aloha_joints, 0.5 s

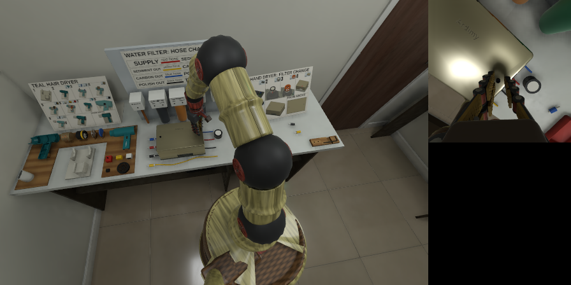R joints 9 23 35 89 0 33 -29, 589 -84 130, 0 0 -100, 34 -94 0, 20. Torso joints 411. Head -32 59. Camera 37 155 987, 44 -27 -86, -52 -85 0
[0.151, 0.393, 0.619, 1.546, 0.001, 0.581, -0.504, 0.15, 0.411, -0.551, 1.028]

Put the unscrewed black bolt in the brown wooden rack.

[0.152, 0.389, 0.621, 1.549, 0.005, 0.581, 0.612, 0.15, 0.411, -0.551, 1.028]
